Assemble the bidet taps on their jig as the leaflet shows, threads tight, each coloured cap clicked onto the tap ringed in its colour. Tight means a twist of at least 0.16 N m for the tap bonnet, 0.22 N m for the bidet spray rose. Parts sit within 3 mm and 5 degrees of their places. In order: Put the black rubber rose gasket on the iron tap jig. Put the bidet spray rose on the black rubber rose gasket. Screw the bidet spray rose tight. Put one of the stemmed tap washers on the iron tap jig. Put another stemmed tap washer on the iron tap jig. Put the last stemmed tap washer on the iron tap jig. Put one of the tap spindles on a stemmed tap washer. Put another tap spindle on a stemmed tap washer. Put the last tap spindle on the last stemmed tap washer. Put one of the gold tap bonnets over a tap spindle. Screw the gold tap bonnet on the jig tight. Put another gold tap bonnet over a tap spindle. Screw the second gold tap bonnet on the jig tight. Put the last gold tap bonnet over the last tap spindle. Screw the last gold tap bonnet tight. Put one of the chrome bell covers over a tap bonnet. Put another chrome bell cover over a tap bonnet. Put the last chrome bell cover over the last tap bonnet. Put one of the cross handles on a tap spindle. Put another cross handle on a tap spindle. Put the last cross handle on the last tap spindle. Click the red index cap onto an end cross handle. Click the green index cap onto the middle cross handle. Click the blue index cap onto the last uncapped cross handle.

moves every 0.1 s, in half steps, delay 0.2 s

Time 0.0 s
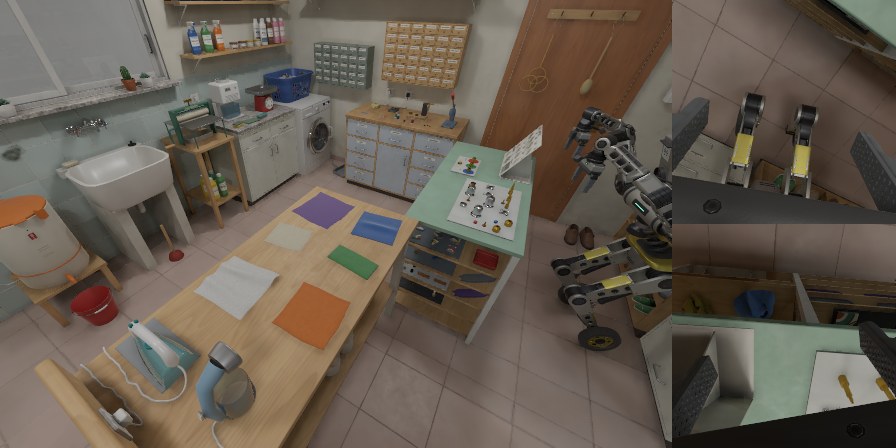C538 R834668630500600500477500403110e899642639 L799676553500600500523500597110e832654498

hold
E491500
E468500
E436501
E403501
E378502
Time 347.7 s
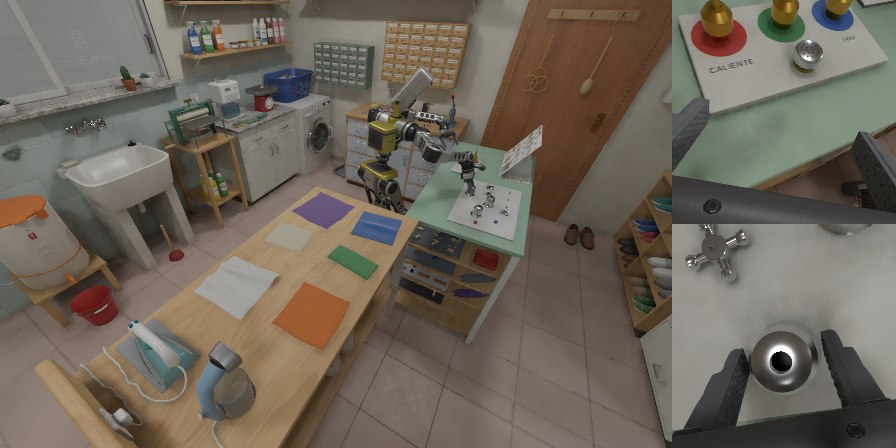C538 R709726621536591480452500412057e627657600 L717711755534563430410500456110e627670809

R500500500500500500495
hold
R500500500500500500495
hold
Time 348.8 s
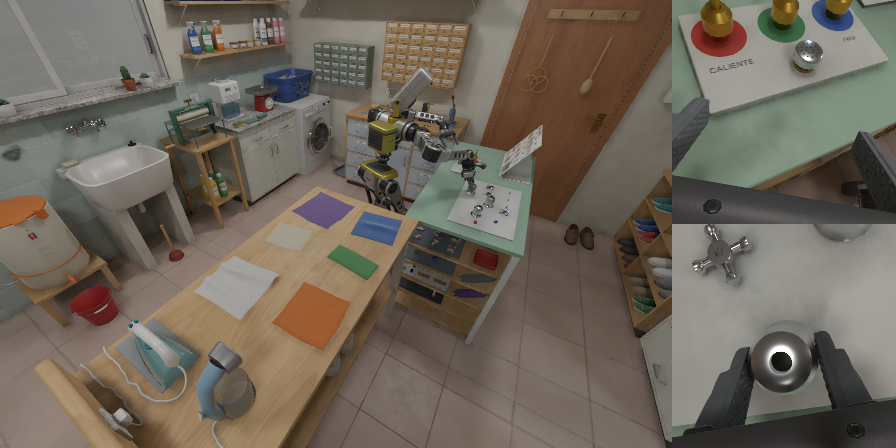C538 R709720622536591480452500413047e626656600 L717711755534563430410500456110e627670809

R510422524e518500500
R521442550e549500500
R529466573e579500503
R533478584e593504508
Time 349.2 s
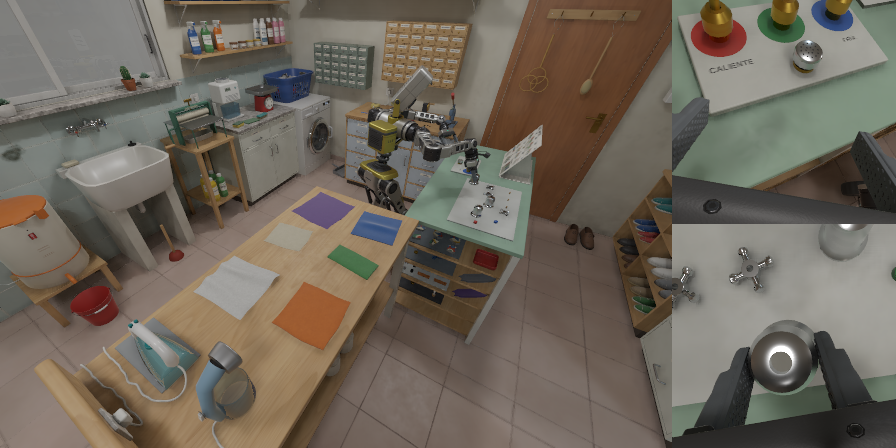C538 R711705628536591480452500413047e630655600 L717711755534563430410500456110e628670809

R535478584500500500500e598506515
R533480584
R533478584
R531480585
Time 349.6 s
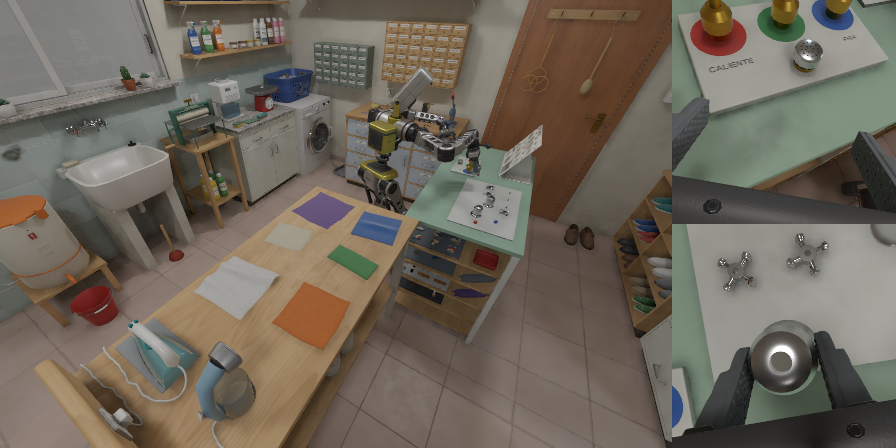C538 R719700646536591480451500413047e652657603 L717711755534563430410500456110e628670809

R531476585
R532478587
R534480586
R534484586
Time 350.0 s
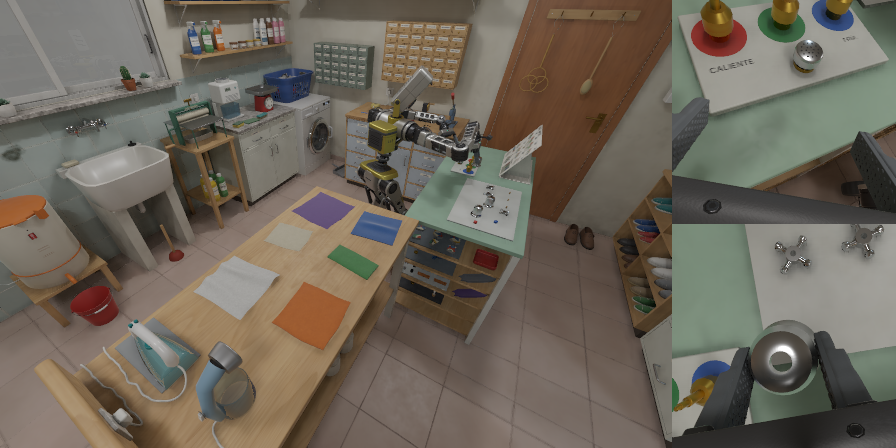C538 R726695665535591480451500413047e673660613 L717711755534563430410500456110e628670809

R534486586
R534490586
R535496584
R537502583e550500578
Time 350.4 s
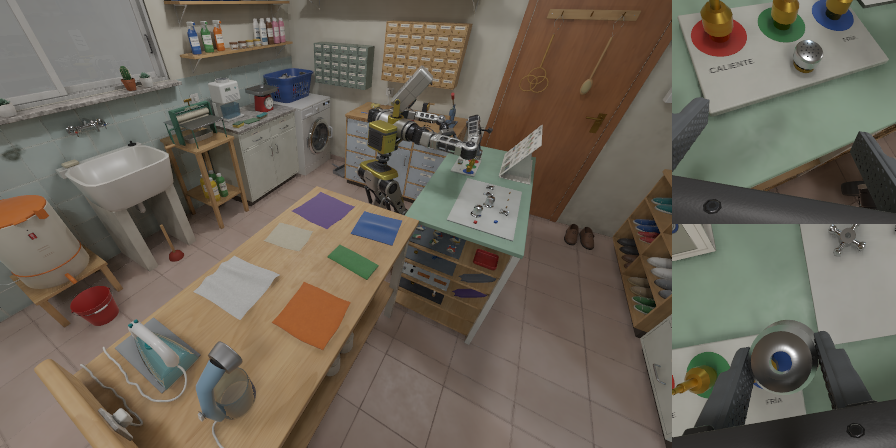C538 R733692684535591480451500413047e690664630 L717711755534563430410500456110e628670809

R539502583e542486576
R540498585e533474576 Le500496500
R540498585e530476577
R537500583e524476579 Le500502500
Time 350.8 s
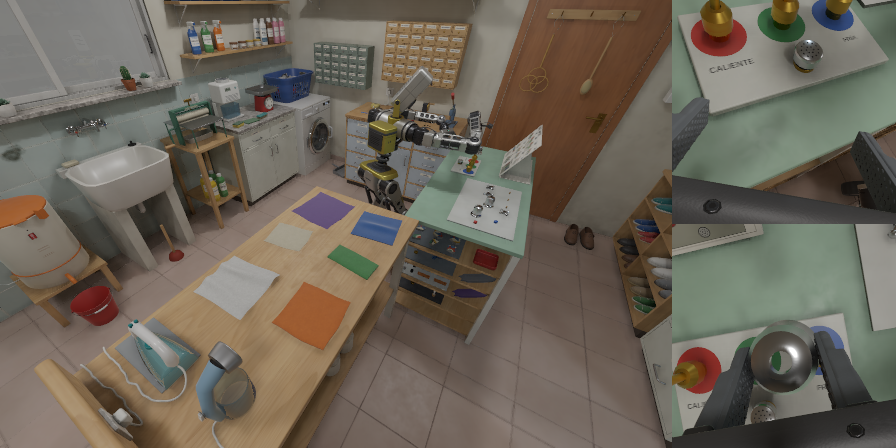C538 R742693702535591480451499413047e700661648 L717711755534563430410500456110e628670809

R537502583e518478582
R539502583e513488585
R537502582
R531510568
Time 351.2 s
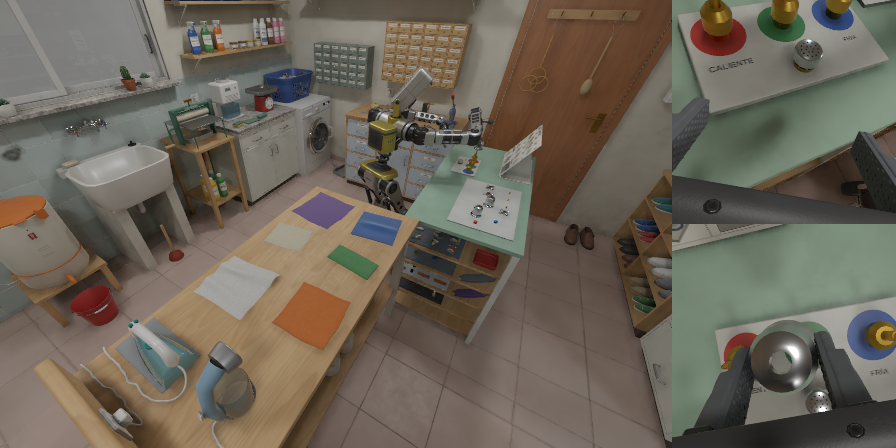C538 R749693719535591480451499413047e704658661 L717711755534563430410500456110e628670809

R526518553
R516534529
R507544511
R502548501
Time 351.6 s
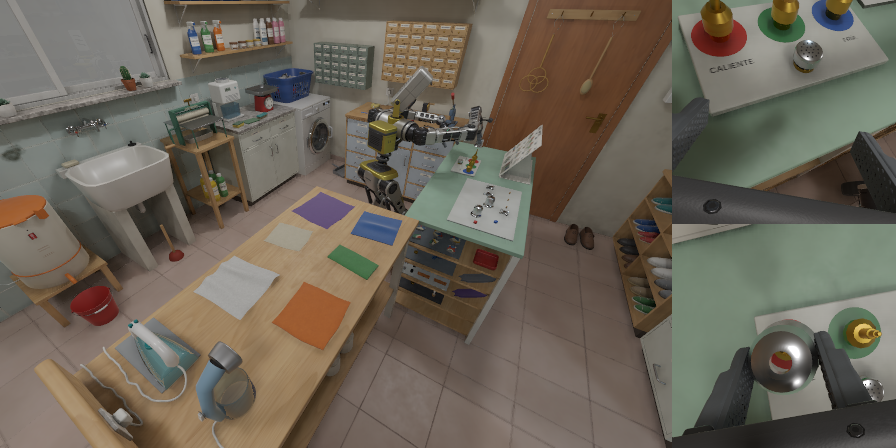C538 R755696732535591480451500413047e705657678 L717711755534563430410500456110e627670809

R502548500
R501548498
R500546498
R500536498
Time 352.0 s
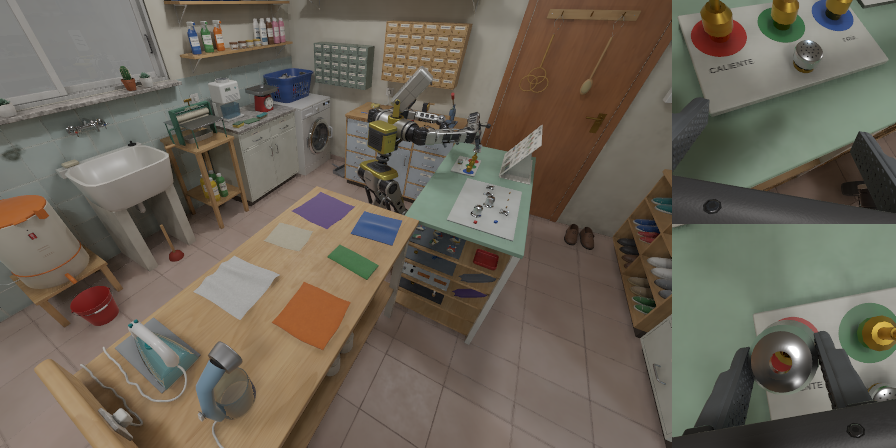C538 R756708733536591480452500413047e705663679 L717711755534563430410500456110e627670809

R500524500
R500512500
hold
hold
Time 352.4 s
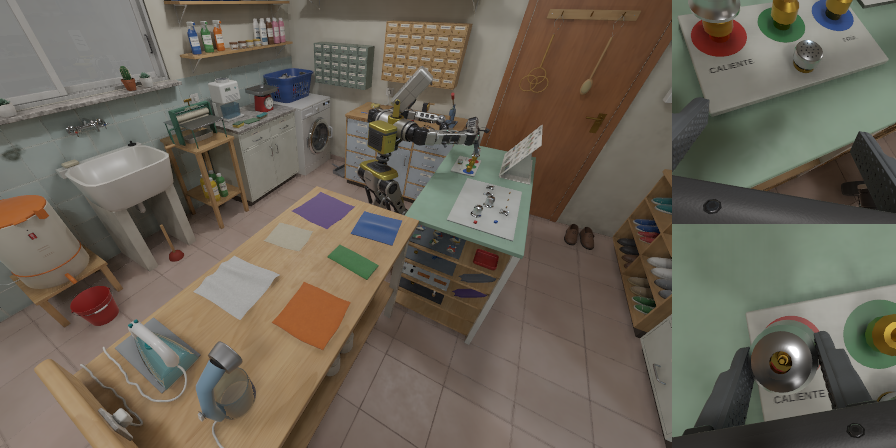C538 R756713733536591480452500413047e705665679 L717711755534563430410500456110e627670809

hold
R500504500
R500510500
R498514500
R499514502
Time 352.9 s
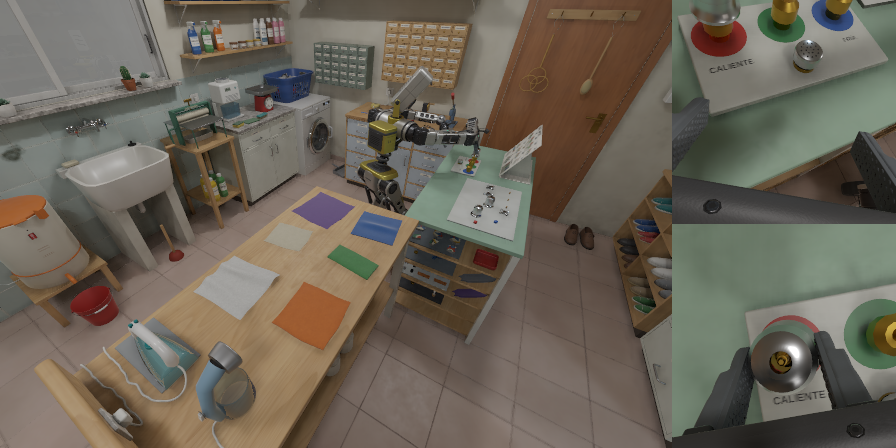C538 R756715733536591480452500413047e705666679 L717711755534563430410500456110e628670809

R500514502
R500512500
hold
hold
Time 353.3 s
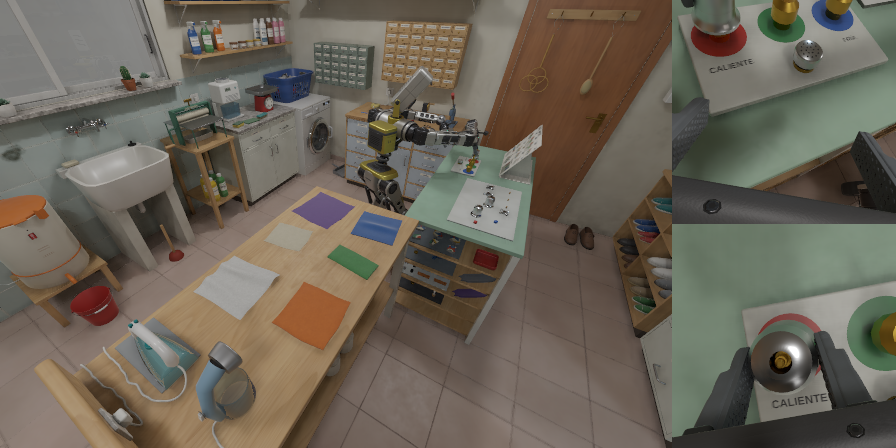C538 R756718733536591480452500412047e705667679 L717711755534563430410500456110e628670809

hold
R500502500
R500506500
R500508500
R500508500
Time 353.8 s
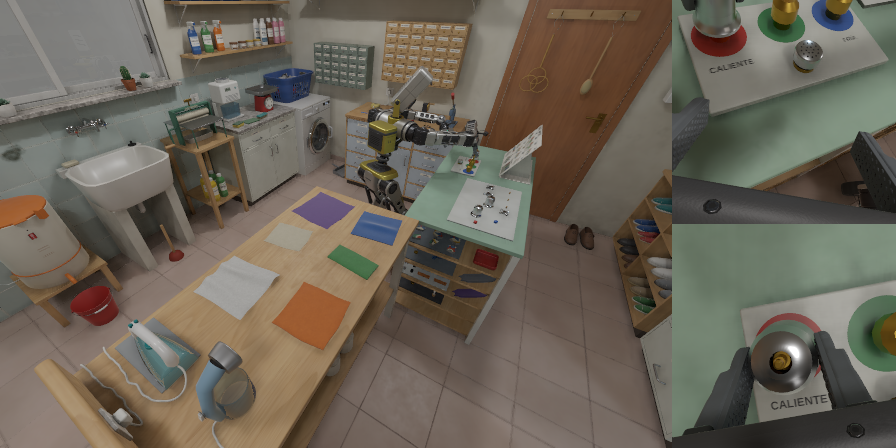C538 R756719733536591480452500413047e705668679 L717711755534563430410500456110e628670809

R500508500
R500506500
R500504500
hold
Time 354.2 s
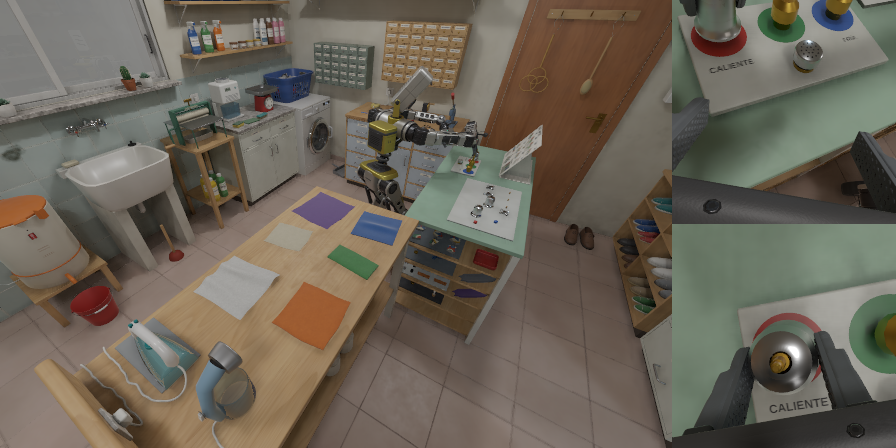C538 R756720733536591480452500413047e704669679 L717711755534563430410500456110e627670809

hold
hold
R500504500
R500512500
R500514500
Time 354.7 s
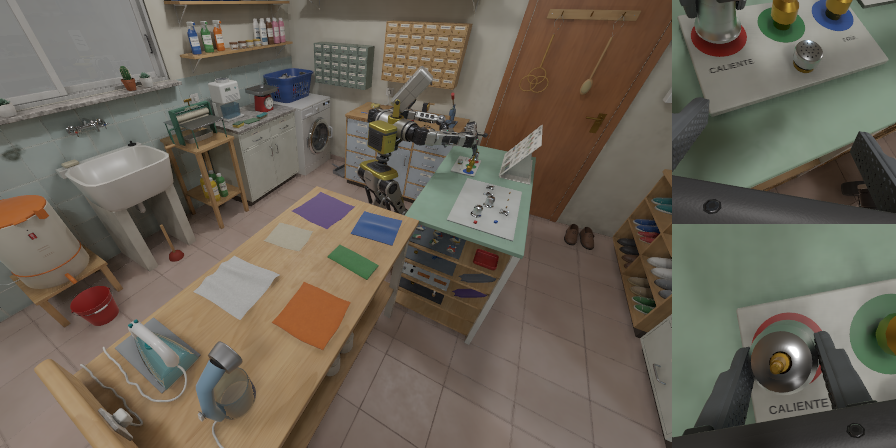C538 R756721733536591480452500413047e704669679 L717711755534563430410500456110e627670809

R500512500
R500510500
R500508500
R500506500
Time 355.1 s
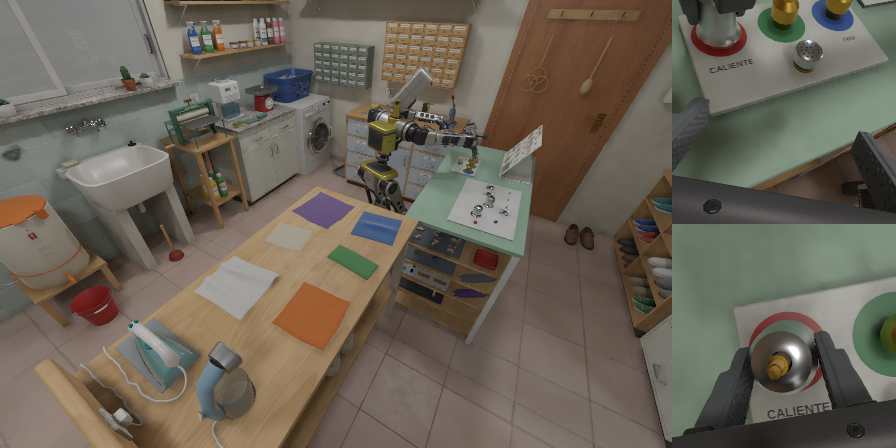C538 R756724733536591480452500413047e704670679 L717711755534563430410500456110e627670809

R500506500
hold
hold
hold
R500502500
